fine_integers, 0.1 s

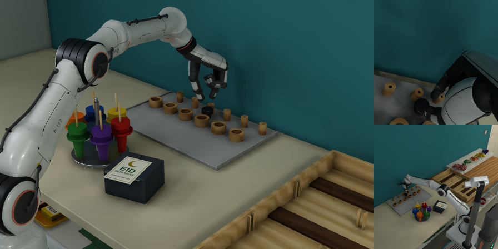R 874 157 95, 2 -1 -100, 92 -38 2, 6, tips 21 47 177, 22 86 178, 9 62 105, -14 57 94, -30 56 84. Base. Camera -350 -895 779, 66 61 -44, 68 -73 0
87417,15726,9493,25992,17358,167,581,2135,4673,17657,2230,8602,17803,874,6167,10512,-1417,5692,9386,-3038,5568,8429,0,0,0

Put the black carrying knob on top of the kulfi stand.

87624,15763,8771,26010,17220,199,609,2133,4623,17633,2214,8592,17797,860,6171,10528,-1423,5702,9378,-3005,5584,8408,2,4,0
